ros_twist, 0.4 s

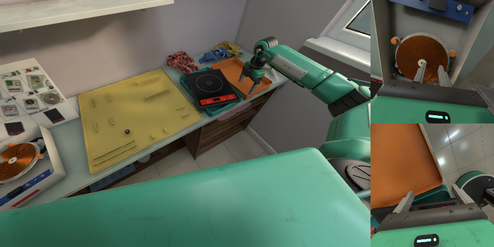R 618 -468 886, 0 0 -100, -100 -7 0, 100. L 390 671 893, 0 0 -100, -56 83 0, 33. Base. Camera 123 -13 1361, 54 -11 -83, -20 -98 0

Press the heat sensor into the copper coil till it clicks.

right_twist: {linear: {x: 0.000, y: 0.000, z: 0.000}, angular: {x: 0.00, y: 0.00, z: 0.00}}
right_gripper: {position: 0.100}
left_twist: {linear: {x: 0.050, y: -0.256, z: 0.008}, angular: {x: -0.01, y: 0.00, z: 0.00}}
left_gripper: {position: 0.032}
cmd_vel: {linear: {x: 0.000, y: 0.000}, angular: {z: 0.000}}
